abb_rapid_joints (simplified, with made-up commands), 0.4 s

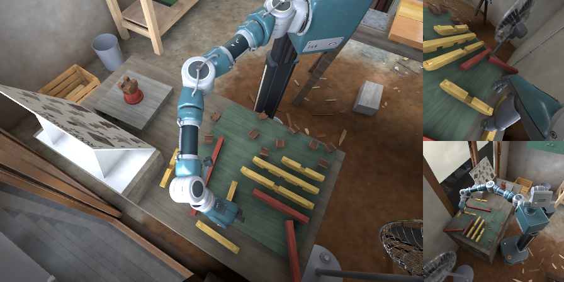R joints 79 60 -93 50 132 -68 -82, 587 -434 934, -1 0 -100, 51 86 0, 74, tips 15 2 125, 24 91 125, 6 91 125, -10 40 66, -21 39 60. Torso joints 740. Base. Camera 722 -497 1707, -46 8 -88, 17 99 0
MoveAbsJ [79.1,60.3,-93.3,50.0,131.8,-67.6,-81.9], v10, fine, tool0;
g_MoveTo 74.0;
Set_thumb [14.8,2.2,124.6];
Set_index [23.7,91.2,125.4];
Set_middle [6.5,91.2,125.3];
Set_ring [-9.8,40.0,66.0];
Set_little [-21.4,38.7,59.7];
Set_torso [740.1];
Set_base [0.0,0.0,0.0];

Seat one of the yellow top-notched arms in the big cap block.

MoveAbsJ [76.9,59.5,-92.5,48.7,132.3,-66.6,-83.4], v40, fine, tool0;
g_MoveTo 74.5;
Set_thumb [14.9,2.2,124.6];
Set_index [23.7,91.3,125.4];
Set_middle [6.4,91.4,125.3];
Set_ring [-9.8,40.0,66.2];
Set_little [-21.0,39.2,59.4];
Set_base [-0.1,-0.2,0.0];
